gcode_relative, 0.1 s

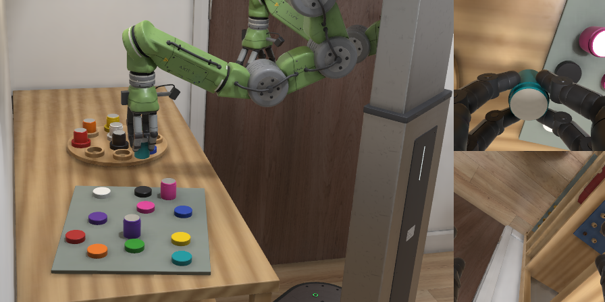R 410 -97 140, 0 0 -100, 0 100 0, 126, tips 18 -74 147, 18 74 147, -18 74 147, -18 -74 147. L 340 471 110, -1 1 -100, -82 57 1, 13, tips 20 13 146, 18 -16 145, -18 -13 145, -18 12 145. Base. Camera -798 1706 802, 54 -75 -39, -80 -60 5

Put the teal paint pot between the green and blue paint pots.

T2 G91 G1 X16.9 Y-16.0 Z-0.3 A0.0 B0.0 C-2.1 S0.0
T2 M100 (thumb) -0.1 1.0 0.1
T2 M100 (ring) 0.0 1.0 0.0
